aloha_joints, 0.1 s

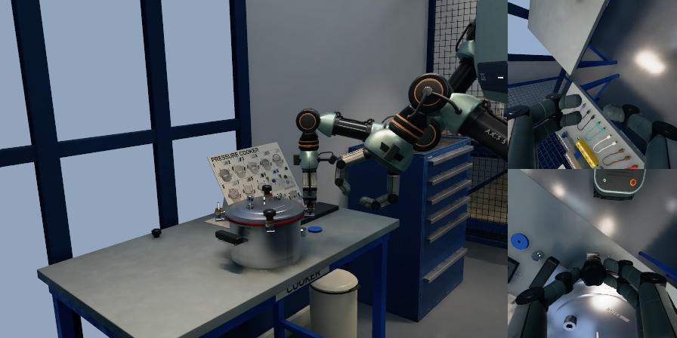R joints 28 -6 76 -6 -104 -95, 564 -191 189, 0 0 -100, -12 99 0, 28, tips 0 -23 145, 12 23 147, -12 21 146. L joints -12 28 141 19 -90 22, 438 282 319, 58 0 -81, -81 0 -58, 25, tips 0 22 130, 12 -20 131, -12 -20 130. Torso joints 943. Base. Camera 438 1131 556, 21 -96 -20, -98 -21 -4
[-0.207, 0.492, 2.464, 0.328, -1.573, 0.376, 0.20, 0.000, 0.022, 0.130, 0.012, -0.020, 0.131, -0.012, -0.020, 0.130, 0.495, -0.108, 1.319, -0.096, -1.813, -1.662, 0.22, 0.000, -0.023, 0.145, 0.012, 0.023, 0.147, -0.012, 0.021, 0.146, 0.943, 0.000, 0.000, 0.000]

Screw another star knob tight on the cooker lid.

[-0.209, 0.497, 2.467, 0.329, -1.571, 0.380, 0.20, 0.000, 0.022, 0.130, 0.012, -0.021, 0.130, -0.012, -0.020, 0.130, 0.489, -0.111, 1.333, -0.101, -1.820, -1.139, 0.10, 0.000, -0.014, 0.142, 0.012, 0.015, 0.145, -0.012, 0.015, 0.145, 0.943, 0.000, 0.000, 0.000]
